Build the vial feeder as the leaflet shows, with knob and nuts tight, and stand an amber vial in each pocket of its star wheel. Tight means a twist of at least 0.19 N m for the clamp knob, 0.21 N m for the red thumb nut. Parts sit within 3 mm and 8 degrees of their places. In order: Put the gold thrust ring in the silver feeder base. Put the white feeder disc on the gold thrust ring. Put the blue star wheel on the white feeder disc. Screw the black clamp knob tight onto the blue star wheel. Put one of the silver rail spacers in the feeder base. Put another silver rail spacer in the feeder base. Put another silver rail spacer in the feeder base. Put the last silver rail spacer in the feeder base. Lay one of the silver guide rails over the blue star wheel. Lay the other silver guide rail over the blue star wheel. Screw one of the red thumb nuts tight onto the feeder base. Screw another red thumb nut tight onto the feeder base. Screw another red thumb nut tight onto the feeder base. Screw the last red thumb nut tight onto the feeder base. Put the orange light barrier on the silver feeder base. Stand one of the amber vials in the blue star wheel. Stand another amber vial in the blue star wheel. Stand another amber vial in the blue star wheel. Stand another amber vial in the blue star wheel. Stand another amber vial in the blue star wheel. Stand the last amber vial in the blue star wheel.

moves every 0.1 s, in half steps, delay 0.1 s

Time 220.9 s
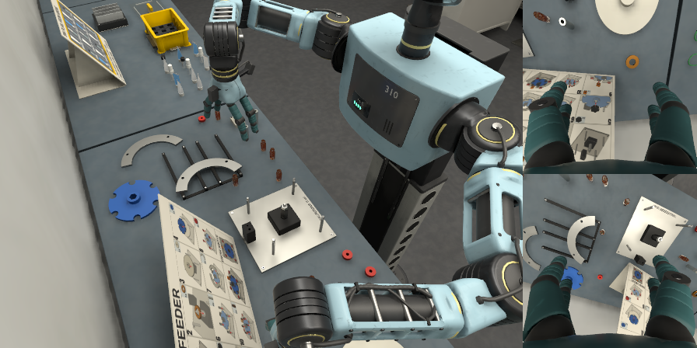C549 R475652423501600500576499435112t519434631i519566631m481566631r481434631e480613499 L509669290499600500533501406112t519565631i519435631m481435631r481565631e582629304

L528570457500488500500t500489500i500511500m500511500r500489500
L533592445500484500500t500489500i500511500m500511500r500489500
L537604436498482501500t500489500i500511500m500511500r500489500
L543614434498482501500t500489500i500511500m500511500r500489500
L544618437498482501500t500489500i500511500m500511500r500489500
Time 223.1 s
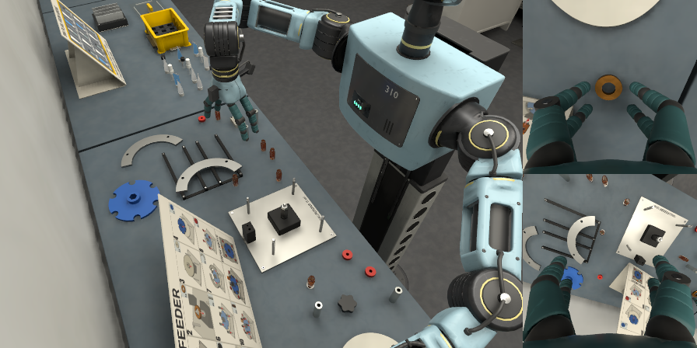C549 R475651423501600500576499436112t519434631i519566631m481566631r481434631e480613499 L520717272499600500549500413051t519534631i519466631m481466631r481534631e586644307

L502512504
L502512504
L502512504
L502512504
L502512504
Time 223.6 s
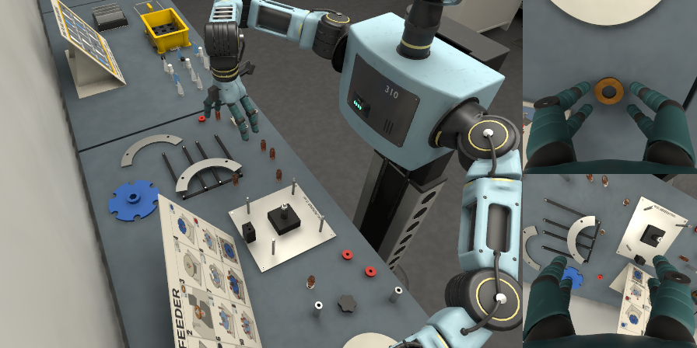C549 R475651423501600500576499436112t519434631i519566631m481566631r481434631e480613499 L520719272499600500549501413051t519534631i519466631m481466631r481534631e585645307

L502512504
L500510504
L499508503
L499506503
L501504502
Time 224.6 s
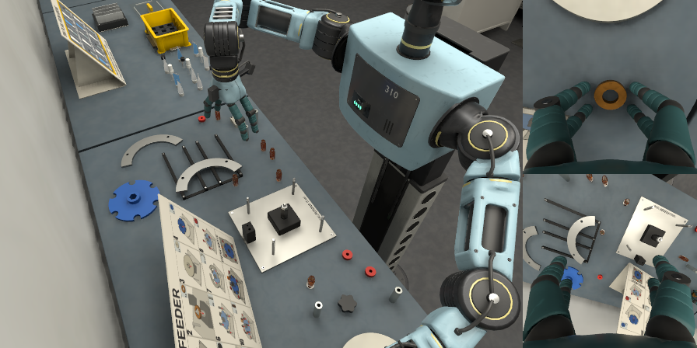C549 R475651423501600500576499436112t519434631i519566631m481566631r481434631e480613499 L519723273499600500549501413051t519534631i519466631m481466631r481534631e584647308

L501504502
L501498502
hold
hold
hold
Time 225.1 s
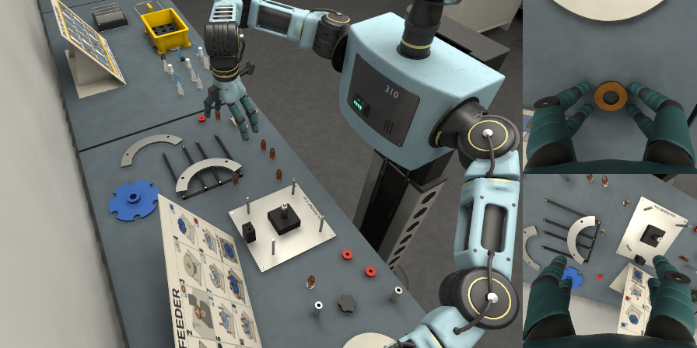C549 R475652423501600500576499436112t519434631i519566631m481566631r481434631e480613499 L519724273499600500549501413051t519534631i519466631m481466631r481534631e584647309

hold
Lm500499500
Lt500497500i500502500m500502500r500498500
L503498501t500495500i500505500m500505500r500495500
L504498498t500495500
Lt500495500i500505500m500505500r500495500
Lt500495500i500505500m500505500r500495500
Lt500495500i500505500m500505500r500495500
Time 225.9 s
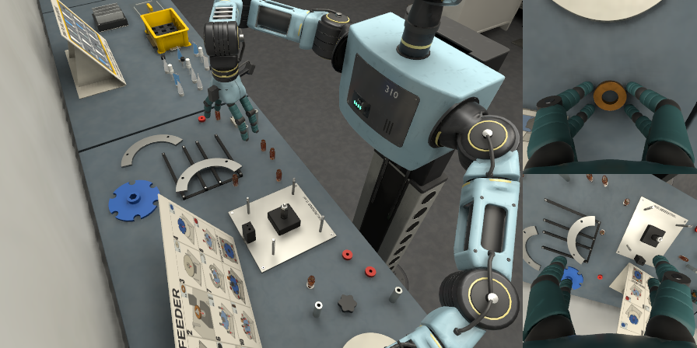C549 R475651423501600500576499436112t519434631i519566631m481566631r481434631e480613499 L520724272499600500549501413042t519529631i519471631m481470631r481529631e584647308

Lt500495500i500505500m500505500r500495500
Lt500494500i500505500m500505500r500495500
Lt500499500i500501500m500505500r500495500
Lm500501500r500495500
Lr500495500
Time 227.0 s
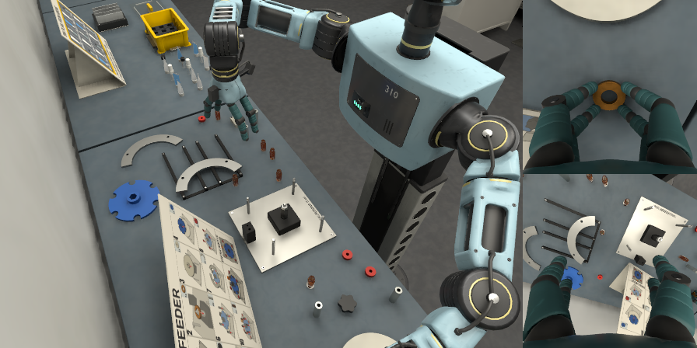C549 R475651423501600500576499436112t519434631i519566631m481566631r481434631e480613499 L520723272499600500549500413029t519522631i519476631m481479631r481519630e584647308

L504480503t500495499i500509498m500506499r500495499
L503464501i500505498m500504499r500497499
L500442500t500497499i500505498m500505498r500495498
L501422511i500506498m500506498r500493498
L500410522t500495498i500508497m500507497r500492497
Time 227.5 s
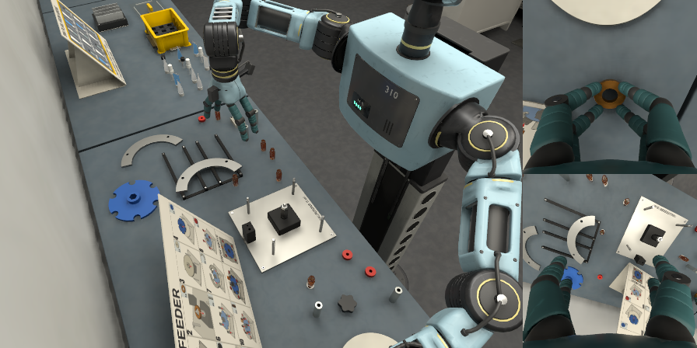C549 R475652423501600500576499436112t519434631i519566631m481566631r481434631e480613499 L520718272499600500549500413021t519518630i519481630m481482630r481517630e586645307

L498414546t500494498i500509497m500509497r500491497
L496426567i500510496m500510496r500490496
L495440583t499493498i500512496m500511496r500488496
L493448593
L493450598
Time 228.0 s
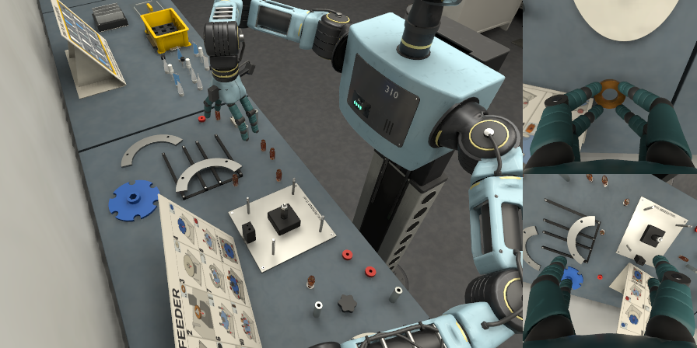C549 R475651423501600500576499435112t519434631i519566631m481566631r481434631e480613499 L519703282498600499549500413020t519518630i519482630m481483630r481517630e592641305

L494452599
L493454602
L492456605e495492498
L494462608
L497466609
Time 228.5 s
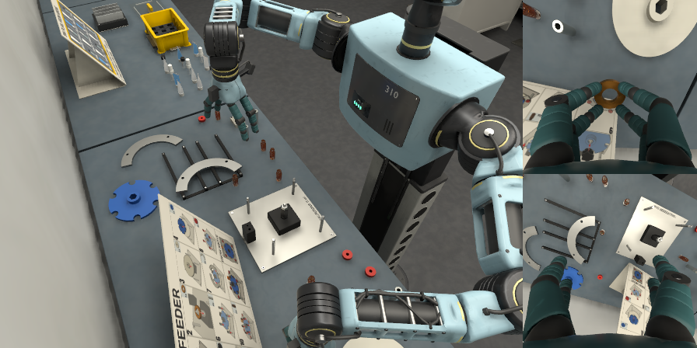C549 R475651423501600500576499436112t519434631i519566631m481566631r481434631e480613499 L517695300498600499549500413020t519518630i519482630m481483630r481516630e594640304

L500476612
L503488613
L502496615
L502498615
L500498616
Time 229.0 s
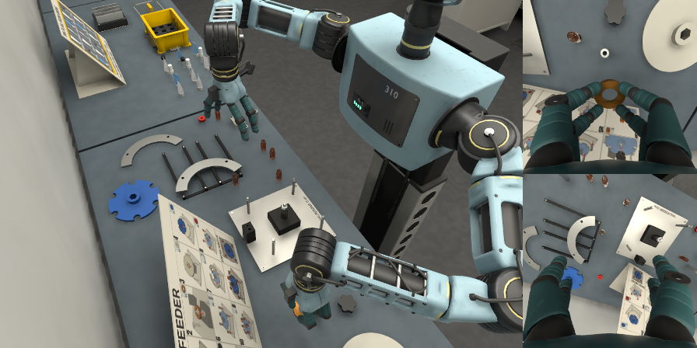C549 R475651423501600500576499436112t519434631i519566631m481566631r481434631e480613499 L517691323499600499549500413020t519518630i519482630m481483630r481516630e591640304

L499498613
L497500614
L497498614
L496498616
L497496614
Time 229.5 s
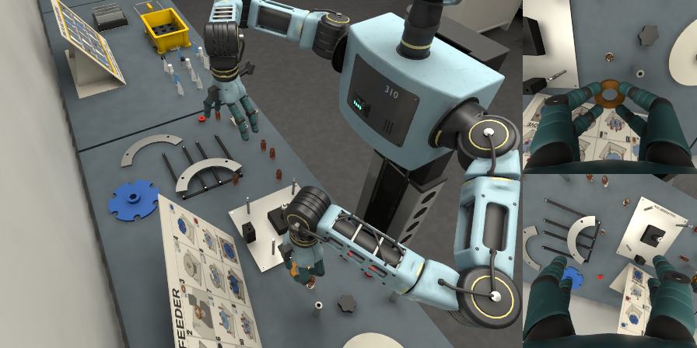C549 R475652424501600500576499435112t519434631i519566631m481566631r481434631e480613499 L517691343499600499549500413020t519518630i519482630m481483630r481516630e583645308

L499498613
L500500612e437508534
L500498612e434494533
L498494611e428484534
L498494611e423476539
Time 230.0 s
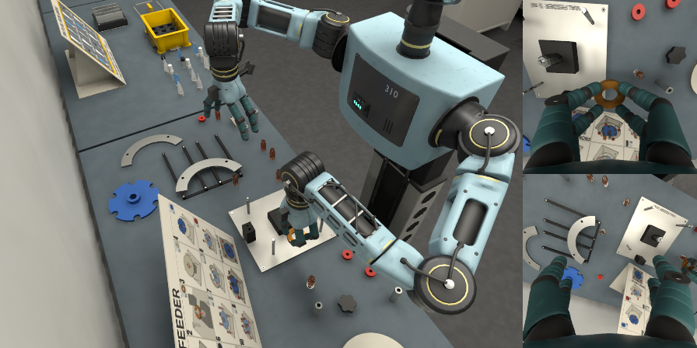C549 R475651424501600500576499435112t519434631i519566631m481566631r481434631e480613499 L516690367499600499549500413020t519518630i519482630m481483630r481516630e570648314

L495494610e425484547
L491500601e432492552
L486506592
L482512576
L481516561
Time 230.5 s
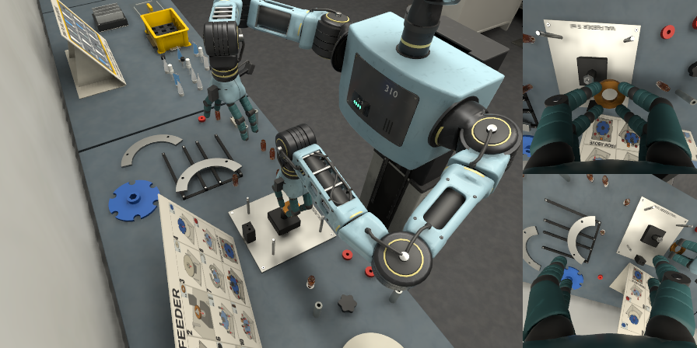C549 R475652424501600500576499435112t519434631i519566631m481566631r481434631e480613499 L514690386499600499549500413020t519518630i519482630m481483630r481516630e556645324

L482514545
L485510532
L492506520
L496502511501500502500
hold
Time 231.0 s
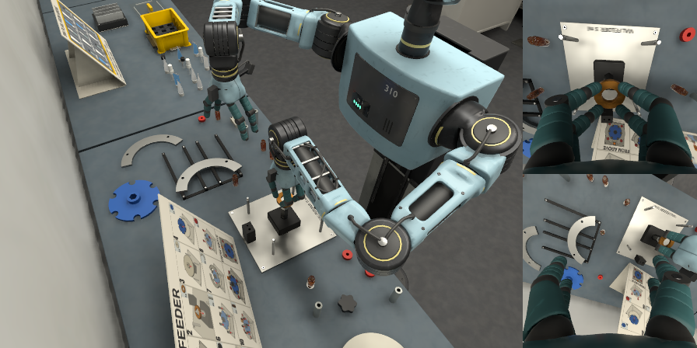C549 R475652424501600500576499436112t519434631i519566631m481566631r481434631e480613499 L511693396499600500549500413020t519518630i519482630m481483630r481516630e550646331

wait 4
L504498498
L503500496
hold
L503500496
hold
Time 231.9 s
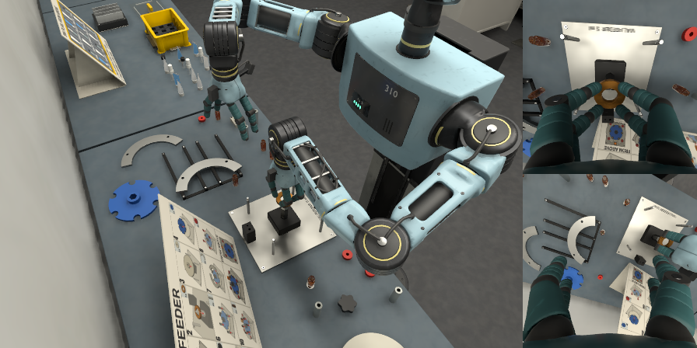C549 R475652424501600500576499435112t519434631i519566631m481566631r481434631e480613499 L510693396499600500549501413020t519518630i519482630m481483630r481516630e550647332

L504498498
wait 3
L504504500
L504510500
L505514502
L504516500
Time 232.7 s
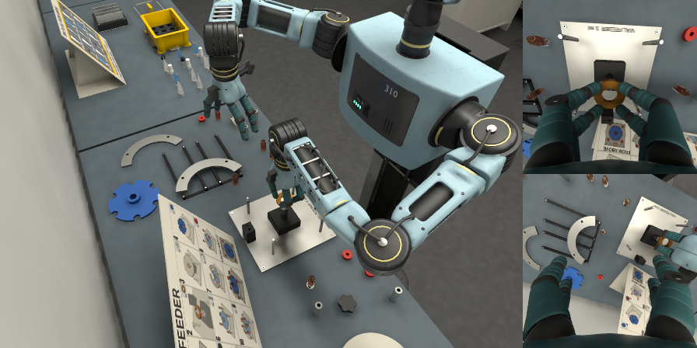C549 R475652424501600500576499436112t519434631i519566631m481566631r481434631e480613499 L511694396499600500549500413020t519518630i519482630m481483630r481516630e550647331

L504514500
L504516500
L504514500
L504516500
L504514498
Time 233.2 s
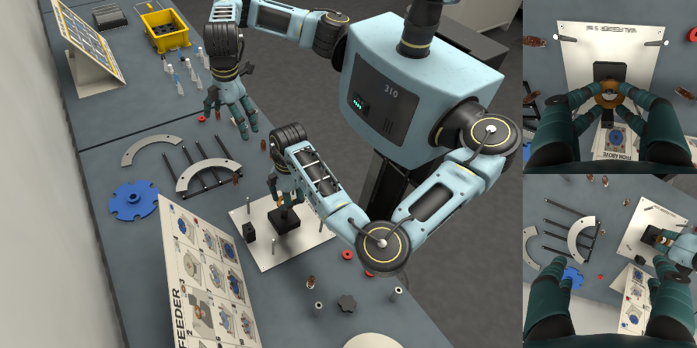C549 R475652424501600500576499436112t519434631i519566631m481566631r481434631e480613499 L511698396499600500549500413020t519518630i519482630m481483630r481516630e551648332

L504514498
L502514499
L503514501
L503514501
L504514500
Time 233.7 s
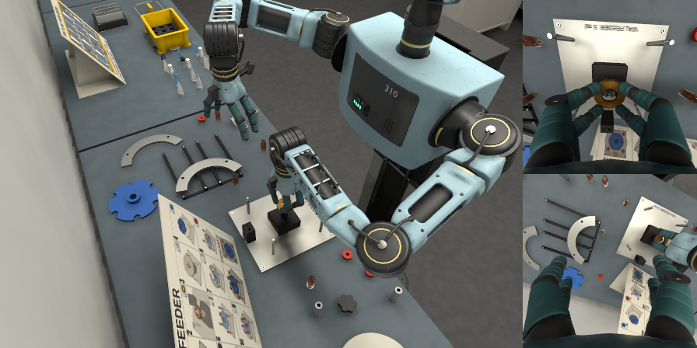C549 R475652424501600500576499436112t519434631i519566631m481566631r481434631e480613499 L511701396499600500549500413020t519518630i519482630m481483630r481516630e552650332

L504516498
L504498500
L504494500
hold
hold
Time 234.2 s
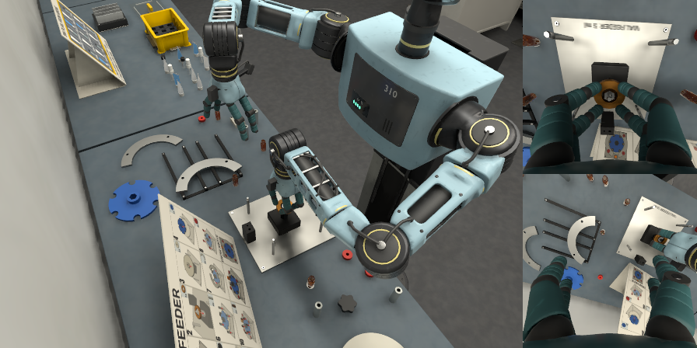C549 R474652424501600500576499436112t519434631i519566631m481566631r481434631e480613499 L511702396498600500549501413020t519518630i519481630m481483630r481516630e552650332

hold
hold
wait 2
L503502501
L502506499
L502510499
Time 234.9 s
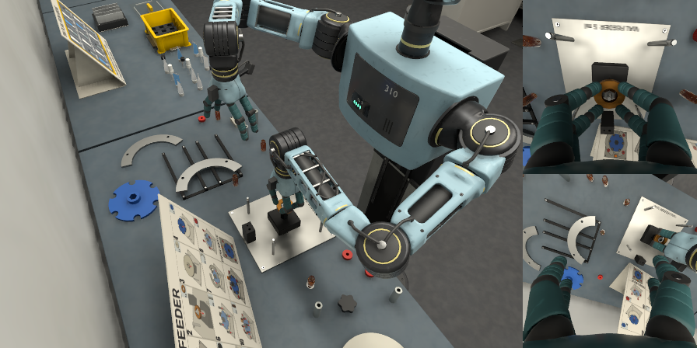C549 R475652424501600500576499435112t519434631i519566631m481566631r481434631e480613499 L511701396498600500549501413020t519518630i519481630m481483630r481516630e552650332

L502514499
L503514501
L503512501
L503512501
L503512501
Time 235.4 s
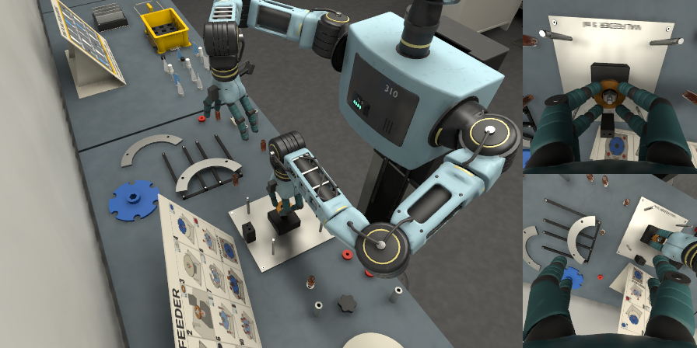C549 R475652424501600500576499436112t519434631i519566631m481566631r481434631e480613499 L511704396499600500549500413020t519518630i519481630m481483630r481516630e552651332

L504514498
L502514499
L503516501
L503516501
L504516500
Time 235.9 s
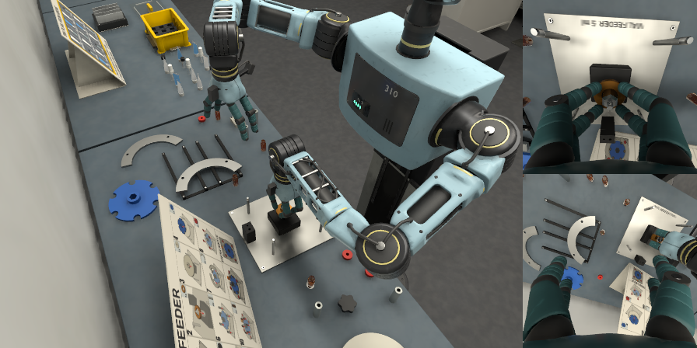C549 R475652424501600500576499436112t519434631i519566631m481566631r481434631e480613499 L511707396499600500549500413020t519518630i519481630m481483630r481516630e553652332

L504516500
L504516500
L504514500
L504514500
L504512500
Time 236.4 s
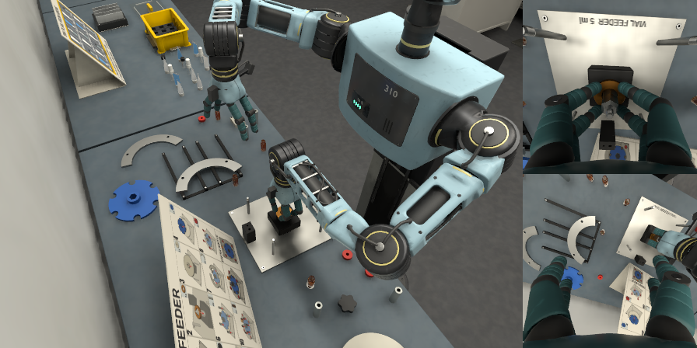C549 R475652424501600500576499436112t519434631i519566631m481566631r481434631e480613499 L511710396498600500549500413020t519518630i519481630m481483630r481516630e553653333

L504510500
L504508500
L504506500
L504506500
L504506500
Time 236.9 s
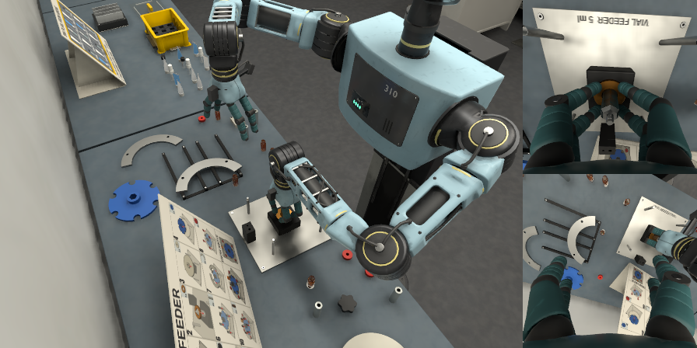C549 R475652424501600500576499436112t519434631i519566631m481566631r481434631e480613499 L511712396498600500549500413020t519518630i519481630m481483630r481516630e554654333

L503508501
L503498501
hold
hold
hold
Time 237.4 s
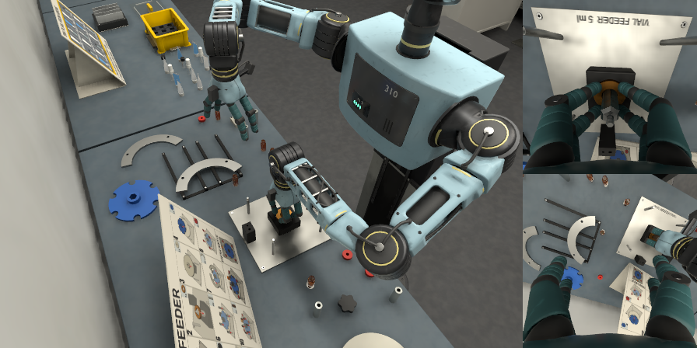C549 R475652424501600500576499435112t519434631i519566631m481566631r481434631e480613499 L511713396499600500549500413020t519518630i519481630m481483630r481516630e554654333

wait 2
Li500511496m500510496r500490495
Lt500500499i500503499m500502499r500498499
Lt500511501i500491501m500490501r500511501
Lt500516501i500484501m500483501r500518501
Lt500516501i500483501m500482501r500519501
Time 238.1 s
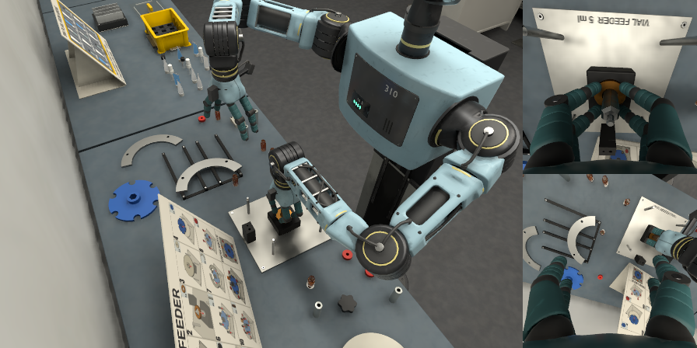C549 R475652424501600500576499435112t519434631i519566631m481566631r481434631e480613499 L511713396499600500549501413028t519523630i519479630m481480630r481520630e553654333

L504500498m500488501r500512501
Lt500503500i500495500
Lr500502500
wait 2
L503496501
L501488502
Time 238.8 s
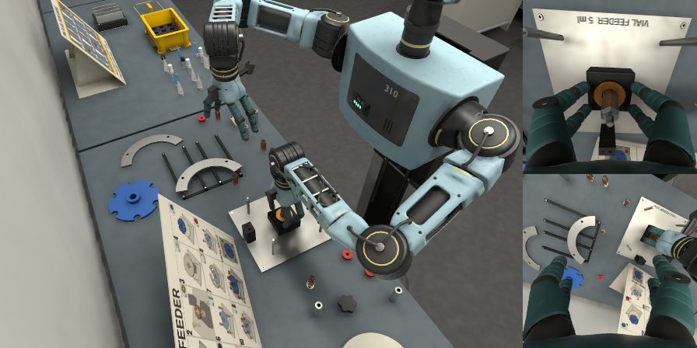C549 R475652424501600500576499436112t519434631i519566631m481566631r481434631e480613499 L511713396499600500549501413053t519535631i519465631m481465631r481535631e554654333

L501478502
L504464503
L505454502
L505446502
L503444501
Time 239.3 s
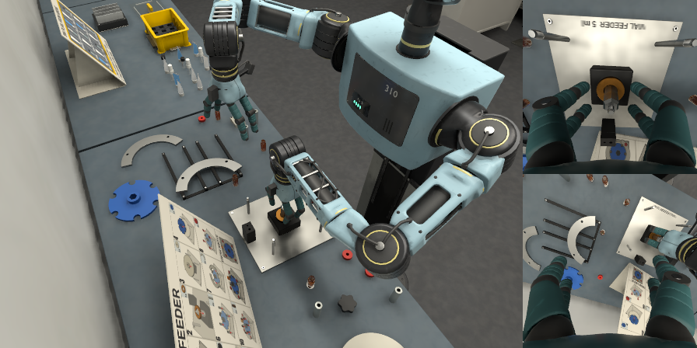C549 R475652424501600500576499436112t519434631i519566631m481566631r481434631e480613499 L511707397498600500549501413053t519535631i519465631m481465631r481535631e553653333

L502446499
L502450499
L504458498
L502468499
L504480498
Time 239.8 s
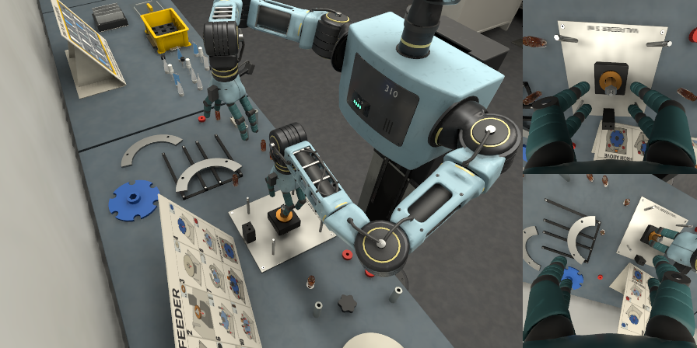C549 R475652424501600500576499436112t519434631i519566631m481566631r481434631e480613499 L511697397498600500549501413053t519535631i519465631m481465631r481535631e551649332

hold
hold
hold
L507490487
L514482475
L525476452
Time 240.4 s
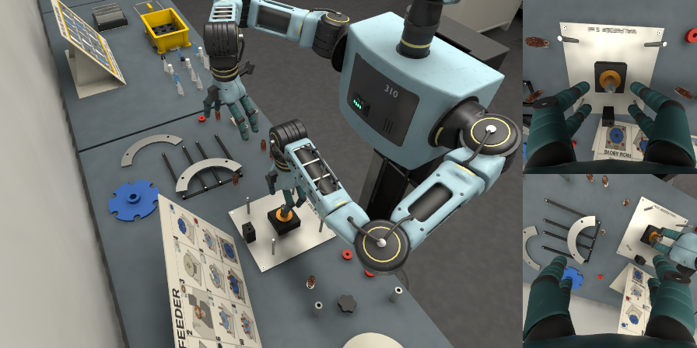C549 R475652424501600500576499435112t519434631i519566631m481566631r481434631e480613499 L511695396499600500549501413053t519535631i519465631m481465631r481535631e551648332

L532474430500498500500
L543480407500496500500
L550488390500494500500
L558496379500492500500
L561500373500490500500
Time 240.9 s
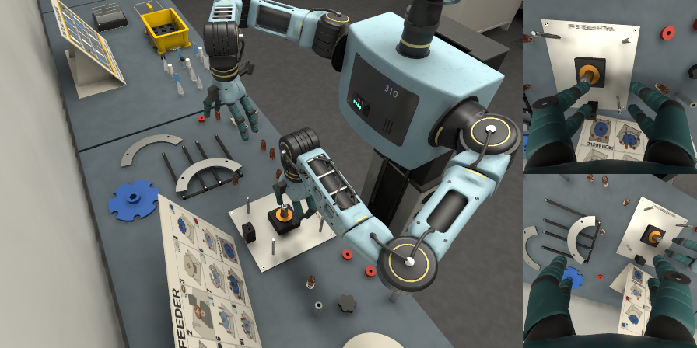C549 R475652424501600500576499436112t519434631i519566631m481566631r481434631e480613499 L517691383498600500550501414053t519535631i519465631m481465631r481535631e560647321

L564502369499490498500
L566504368499490498500
L565506371499490498500
L567506375499490498500
L566504377499490498500
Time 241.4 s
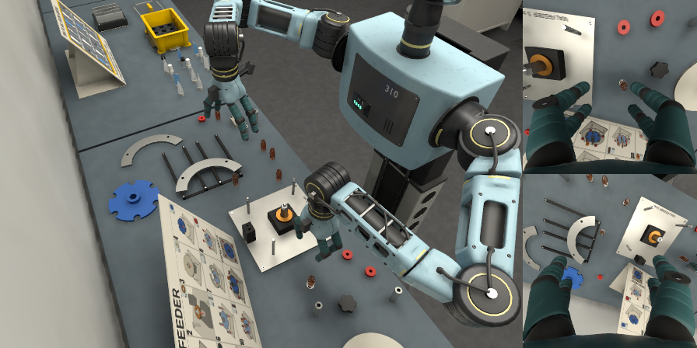C549 R475652424501600500576499436112t519434631i519566631m481566631r481434631e480613499 L528692358498600501556502417053t519535631i519465631m481465631r481535631e585642306

L567502379499492498500
L563502376497492499500
L560502371497492499500
L560502371497490499500
L560502371499490498500
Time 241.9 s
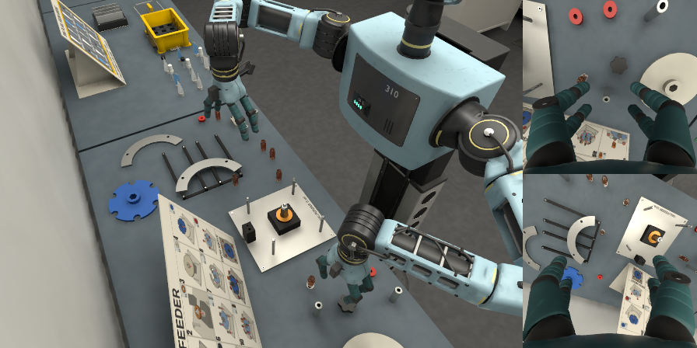C549 R475651423501600500576499436112t519434631i519566631m481566631r481434631e480613499 L540693333498600501560502420053t519535631i519465631m481465631r481535631e610633303

L561504377500490500500
L559508381498490501500
L555524387498492501500
L552542395497492499500
L546560414
